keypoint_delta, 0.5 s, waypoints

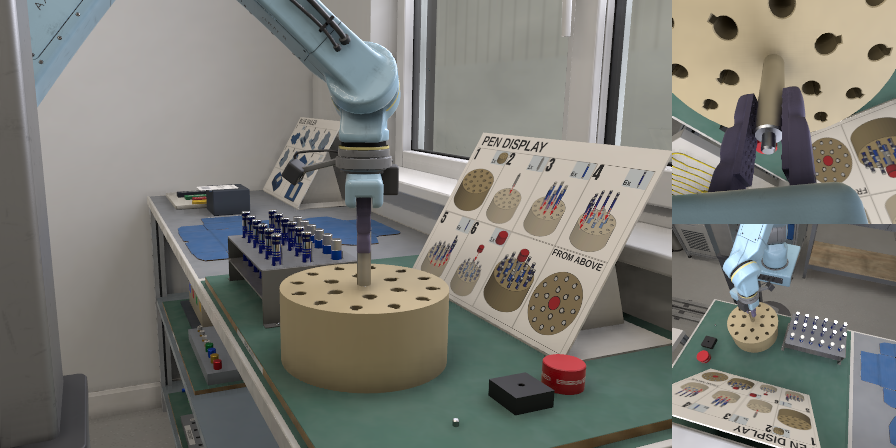R 35 183 796, 0 100 0, 3 0 100, 17. Camera 350, 0 20 98, 100 0 0

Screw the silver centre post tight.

R504500499487500507512500492
